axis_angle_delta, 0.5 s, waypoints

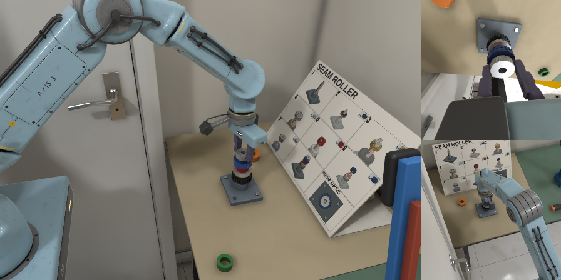R 623 141 135, 0 0 -100, 33 -94 0, 37. Base. Camera 384 -504 668, 20 78 -60, 97 -24 0

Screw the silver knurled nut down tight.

position: 0.8 0.1 0.1; rotation: 0.00 0.00 -1.00 22.5; gripper: 0.0
base: 0.0 -0.1 0.0
